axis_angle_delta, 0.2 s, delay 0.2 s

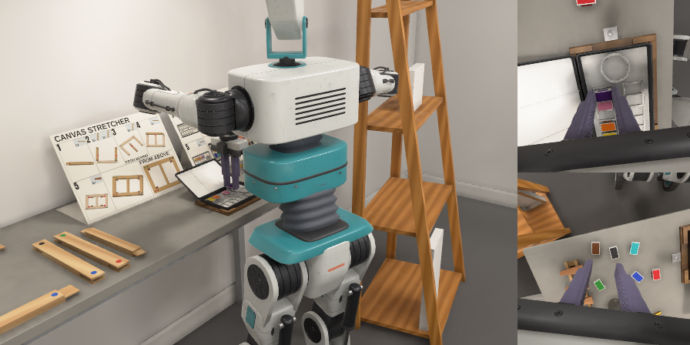R 398 -298 106, 0 0 -100, 11 99 0, 40. L 403 -8 41, 0 0 -100, -97 -25 0, 29. Base. Camera -1095 903 745, 77 -53 -35, -58 -82 -4

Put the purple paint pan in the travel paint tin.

left position: 0.0 0.1 -0.5; gripper: 2.4
base: 0.0 0.0 0.0
